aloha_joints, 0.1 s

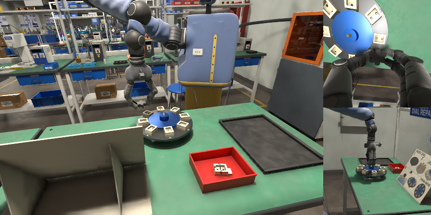R joints 128 41 -125 113 -72 22 -142, 711 -257 148, 0 0 -100, 48 -88 0, 36, tips 0 -28 176, 15 30 177, -15 30 178. Torso joints 553. Camera 1352 17 473, -86 -24 -46, -25 97 -4
[2.227, 0.707, -2.179, 1.964, -1.248, 0.385, -2.475, 0.23, 0.000, -0.028, 0.176, 0.015, 0.030, 0.177, -0.015, 0.030, 0.178, 0.553]

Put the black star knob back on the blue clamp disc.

[2.227, 0.650, -2.165, 1.966, -1.227, 0.402, -2.571, 0.14, 0.000, -0.003, 0.166, 0.015, 0.010, 0.171, -0.015, 0.010, 0.172, 0.553]
